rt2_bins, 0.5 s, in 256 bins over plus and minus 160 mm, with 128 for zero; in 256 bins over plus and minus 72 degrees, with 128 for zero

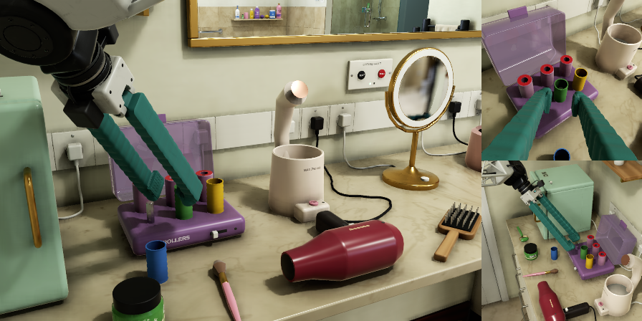R 948 458 129, 51 -45 -74, -67 -74 -1, 43. Camera 220 652 429, 86 -39 -32, -41 -91 0

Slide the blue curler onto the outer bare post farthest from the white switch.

0 83 157 115 158 160 132 179
